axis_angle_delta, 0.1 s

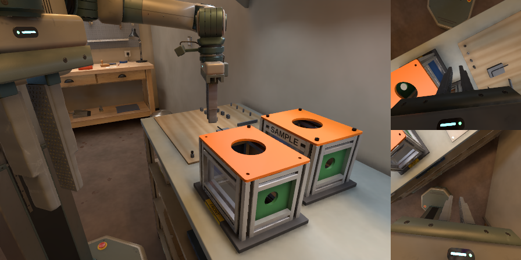R 467 -280 273, 0 0 -100, 0 -100 0, 20. L 509 203 179, 1 0 -100, -40 91 0, 22. Base. Camera 671 -416 422, -30 86 -41, 95 32 -3

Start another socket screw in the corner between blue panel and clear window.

right position: 0.0 0.0 0.0
left position: -3.8 1.3 -3.1; rotation: 0.00 0.00 1.00 31.0
base: 0.0 0.0 0.0
